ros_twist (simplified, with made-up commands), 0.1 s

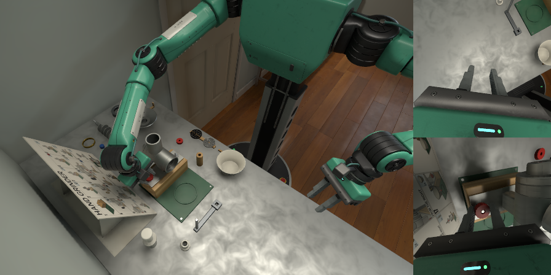R 683 -141 104, -33 1 -94, -94 -4 33, 31. L 484 357 263, 40 -23 -89, -62 -78 -8, 33. Base. Camera 891 289 864, -50 -39 -77, -63 77 2

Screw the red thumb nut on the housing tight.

right_twist: {linear: {x: 0.000, y: 0.000, z: 0.000}, angular: {x: -0.63, y: 0.04, z: -1.82}}
right_gripper: {position: 0.000}
left_twist: {linear: {x: 0.000, y: 0.000, z: 0.000}, angular: {x: 0.00, y: 0.00, z: 0.00}}
left_gripper: {position: 0.033}
cmd_vel: {linear: {x: 0.000, y: 0.000}, angular: {z: 0.00}}
